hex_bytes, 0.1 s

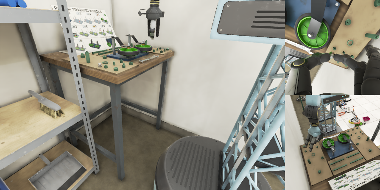R 72 104 1009, 1 100 5, 12 -5 99, 8, tips 0 -18 158, 30 106 170, 0 13 160, -30 107 171. Base. Camera 1012, 2 49 87, 100 -3 0

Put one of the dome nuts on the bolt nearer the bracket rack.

8217CF7DE8007F68E0FFF800800800800800800800800800800800800800800800
